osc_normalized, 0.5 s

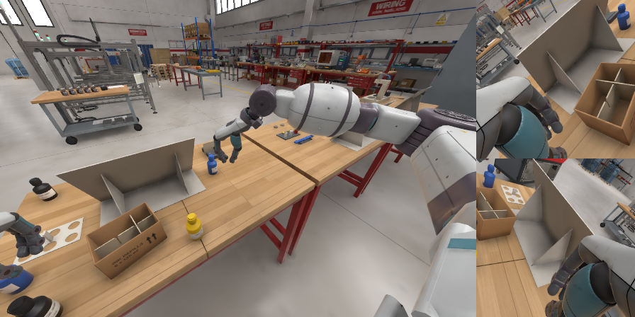R 653 -307 1061, 0 0 -100, 75 66 0, 9, tips 22 43 153, 30 73 154, 6 73 155. L 610 252 1032, 0 0 -100, -93 36 0, 22, tips 21 -37 153, 30 -80 154, 6 -79 154. Base. Head -34 34. Camera 208 -50 1411, 68 -46 -57, -56 -83 0

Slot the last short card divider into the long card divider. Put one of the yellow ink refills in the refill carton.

[0.526, -0.265, -0.025, 0.003, 0.000, -0.433, 0.82, 0.000, 0.000, 0.000, 0.000, 0.000, 0.000, 0.000, 0.000, 0.000, -0.068, 0.388, -0.011, 0.001, -0.003, -0.466, 0.39, 0.002, 0.035, 0.000, 0.000, -0.032, 0.000, 0.000, -0.034, 0.000, 0.000, 0.000, 0.000, 0.000, 0.000]
